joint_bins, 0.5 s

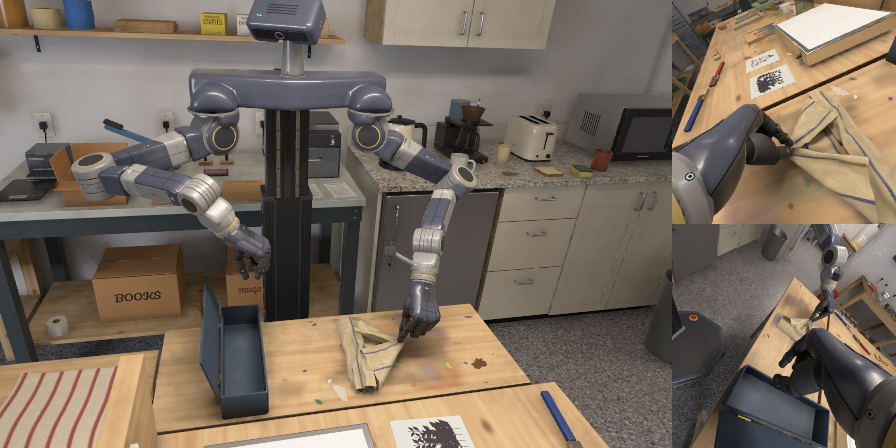R joints 62 76 -92 111 100 -68 -45, 373 -137 174, 0 -5 -100, 1 100 -5, 4, tips 15 33 125, 16 60 125, 7 44 74, -10 40 66, -22 39 59. L joints 72 61 -108 96 49 -37 44, 499 207 50, 0 -34 -94, -100 1 0, 0, tips 12 -40 126, 20 -52 126, 6 -45 63, -10 -43 56, -22 -42 51. Torso joints 671. Base. Camera 1336 -169 777, -87 21 -44, 21 98 5

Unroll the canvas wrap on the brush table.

128 128 128 128 128 128 128 10 128 128 128 128 128 128 128 128 128 128 128 128 128 128 128 130 126 123 118 133 138 118 1 128 128 128 128 128 128 128 128 128 128 128 128 128 128 128 128 128 128 128
